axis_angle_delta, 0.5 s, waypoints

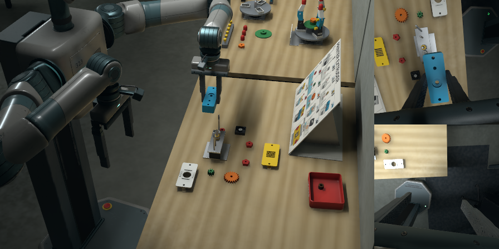R 396 -301 363, 0 0 -100, 0 -100 0, 128. L 466 228 182, -1 0 -100, -98 -18 1, 43. Base. Camera 1057 -1227 1333, -34 70 -63, 92 40 -5

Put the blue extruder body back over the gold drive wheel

right position: 0.0 0.0 0.0; rotation: 0.95 0.24 0.21 0.1
left position: 5.0 -7.5 -1.7; rotation: 0.33 -0.65 0.68 0.7; gripper: 3.1
base: 0.0 0.0 0.0
